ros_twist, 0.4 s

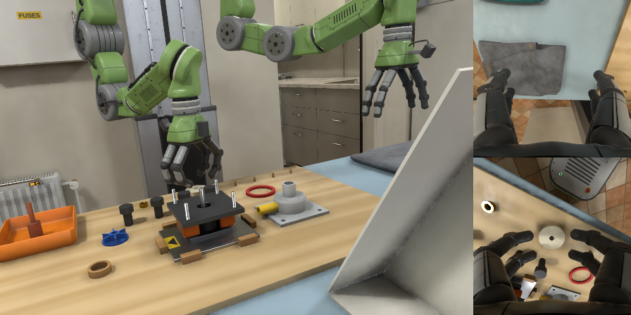R 371 -90 44, 0 0 -100, -45 89 0, 52, tips 18 -34 133, 18 34 134, -18 34 134, -18 -34 134. L 478 386 153, 0 0 -100, 0 -100 0, 126, tips 18 74 147, 18 -74 147, -18 -74 147, -18 74 147. Base. Camera 1091 -290 280, -89 38 -25, 41 91 -9

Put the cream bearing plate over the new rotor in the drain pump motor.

right_twist: {linear: {x: 0.000, y: 0.000, z: -0.054}, angular: {x: 0.00, y: 0.00, z: 0.00}}
right_gripper: {position: 0.052}
right_thumb: {thumb_x: 0.000, thumb_y: 0.000, thumb_z: 0.000}
right_index: {index_x: 0.000, index_y: 0.000, index_z: 0.000}
right_middle: {middle_x: 0.000, middle_y: 0.000, middle_z: 0.000}
right_ring: {ring_x: 0.000, ring_y: 0.000, ring_z: 0.000}
left_twist: {linear: {x: 0.000, y: 0.000, z: 0.000}, angular: {x: 0.00, y: 0.00, z: 0.00}}
left_gripper: {position: 0.126}
left_thumb: {thumb_x: 0.000, thumb_y: 0.000, thumb_z: 0.000}
left_index: {index_x: 0.000, index_y: 0.000, index_z: 0.000}
left_middle: {middle_x: 0.000, middle_y: 0.000, middle_z: 0.000}
left_ring: {ring_x: 0.000, ring_y: 0.000, ring_z: 0.000}
cmd_vel: {linear: {x: 0.000, y: 0.000}, angular: {z: 0.000}}
